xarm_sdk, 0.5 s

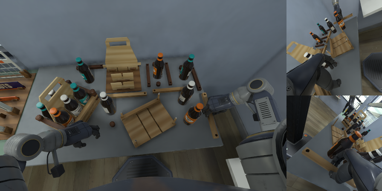R 334 -371 70, 0 -1 -100, 5 100 -1, 15, tips 15 31 124, 23 61 125, 6 61 125, -9 41 57, -21 40 52. L 250 202 133, -1 0 -100, -58 81 1, 41, tips 15 -19 124, 24 -75 125, 6 -74 125, -10 -40 66, -21 -39 59. Base. Head -6 60. Camera 98 -7 733, 49 -5 -87, -10 -99 0
right.set_servo_cartesian([334.1, -371.2, 70.3, -179.7, 0.3, 177.0])
right.set_gripper_position(136)
right.move_thumb(15.1, 30.7, 123.9)
right.move_index(23.2, 61.0, 125.4)
right.move_middle(5.8, 61.1, 124.7)
right.move_ring(-9.4, 40.7, 57.3)
right.move_little(-21.1, 40.3, 52.2)
left.set_servo_cartesian([249.8, 202.0, 132.7, 179.7, -0.4, -144.4])
left.set_gripper_position(363)
left.move_thumb(15.4, -18.5, 124.5)
left.move_index(23.8, -74.7, 125.2)
left.move_middle(5.8, -74.3, 125.1)
left.move_ring(-9.8, -40.4, 65.7)
left.move_little(-21.5, -39.3, 59.2)
base.move(0.0, 0.0, 0.0)
head.move(-5.7, 60.1)

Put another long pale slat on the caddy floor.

right.set_servo_cartesian([333.5, -370.9, 128.9, -179.8, 0.2, 177.0])
right.set_gripper_position(7)
right.move_thumb(16.3, 43.7, 120.0)
right.move_index(22.2, 53.5, 123.1)
right.move_middle(5.5, 54.5, 122.0)
right.move_ring(-10.0, 43.4, 55.6)
right.move_little(-21.1, 41.3, 51.2)
left.set_servo_cartesian([249.7, 201.9, 132.6, 179.7, -0.4, -144.4])
left.move_thumb(15.3, -18.8, 124.5)
left.move_index(23.7, -75.2, 125.1)
left.move_ring(-9.8, -40.4, 65.6)
left.move_little(-21.3, -39.3, 59.2)
head.move(-5.8, 60.1)
